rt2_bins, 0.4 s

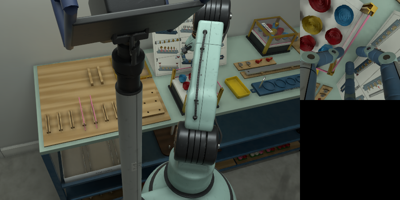R 489 -255 156, 2 2 -100, 100 -1 2, 25, tips 0 -20 146, 18 10 147, -18 10 147. Base. Camera -389 317 1030, 60 -26 -75, -32 -94 7

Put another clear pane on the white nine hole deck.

0 125 148 137 128 128 131 209 128 128 128 128 128 128 128 128 128 128 128 128
